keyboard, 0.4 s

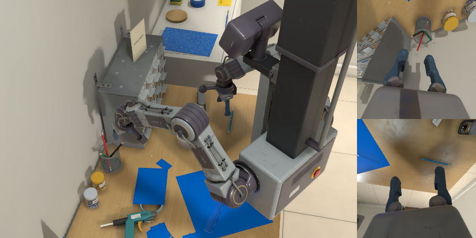R 157 1214 1281, 2 100 1, -29 0 96, 72. L -224 1145 1078, -24 91 34, -84 -1 -55, 35. Base. Camera 1400, -1 71 71, 100 2 0

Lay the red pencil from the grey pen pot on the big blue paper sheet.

L> a34 f29 w18 i11 e5 j9 x12
